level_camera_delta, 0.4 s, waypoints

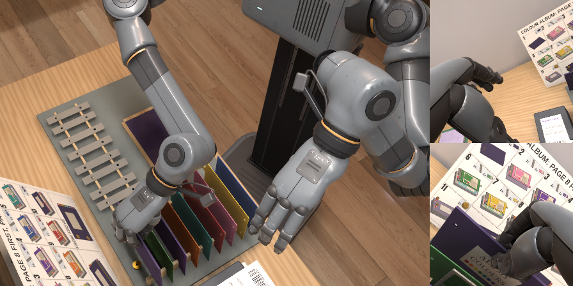R -96 937 392, -9 99 -6, -77 -11 -63, 0, tips 17 39 123, 24 53 125, 6 53 124, -13 51 121. L 149 674 340, 0 100 0, 63 0 78, 96, tips 17 13 122, 29 -106 123, 6 -107 125, -18 -107 121. Camera 1091, 5 83 56, 100 -6 0

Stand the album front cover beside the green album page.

R502505499501500500500t505530485i498478489m500493497r500494497 L500501497500500500500
